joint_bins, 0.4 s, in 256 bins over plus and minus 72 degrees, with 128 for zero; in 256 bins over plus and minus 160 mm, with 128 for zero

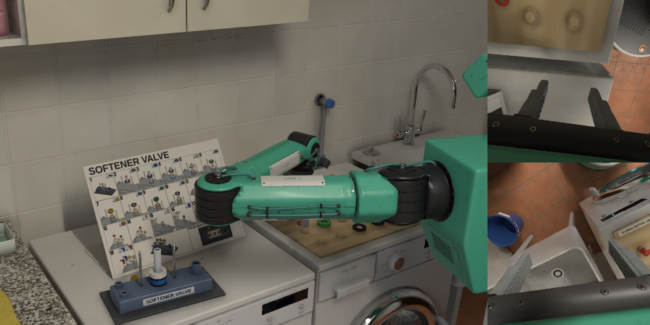R joints 82 66 -62 122 98 -109 56, 460 -332 216, 0 0 -100, 0 100 0, 110. L joints 83 81 -82 134 -90 92 -25, 396 363 113, 1 0 -100, -97 -23 -1, 58. Torso joints 605. Base. Camera -1030 911 869, 90 -25 -37, -26 -97 2

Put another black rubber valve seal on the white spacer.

128 128 128 128 128 128 128 255 130 99 121 123 125 127 153 134 126 128 128 128
